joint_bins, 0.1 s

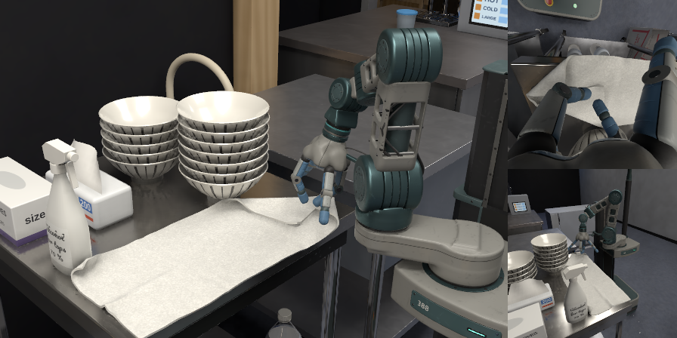R joints 65 65 -15 145 -25 48 -71, 82 -373 890, 22 -18 -96, 74 -61 28, 11, tips 0 -16 157, 121 0 141, 0 14 156, -121 0 141. Torso joints 517. Camera 1116 430 1583, -65 -62 -43, -69 72 1

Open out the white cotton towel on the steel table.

128 117 144 115 137 125 127 29 128 128 128 128 128 128 128 128 128 128 128 128 128
